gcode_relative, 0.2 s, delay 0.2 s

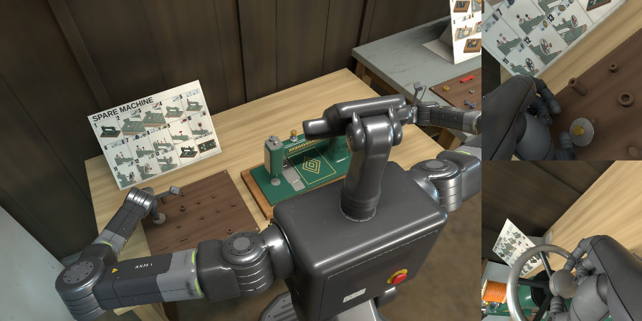R 452 -353 190, -5 100 0, 95 5 -31, 22, tips 16 21 107, 17 72 108, 6 45 70, -10 41 62, -21 40 56. L 478 400 57, 0 0 -100, -100 0 0, 15, tips 17 -26 106, 17 -69 107, 6 -43 74, -10 -40 66, -21 -39 60. Base. Camera -276 295 1036, 64 -18 -75, -36 -93 -8

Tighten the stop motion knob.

T1 G91 G1 X0.0 Y0.0 Z0.0 A0.0 B0.0 C0.0 S20.8
T1 M100 (thumb) -9.9 2.6 0.1
T1 M100 (index) 9.0 -3.5 0.2
T2 G91 G1 X0.0 Y0.0 Z0.0 A0.0 B0.0 C0.0 S15.3
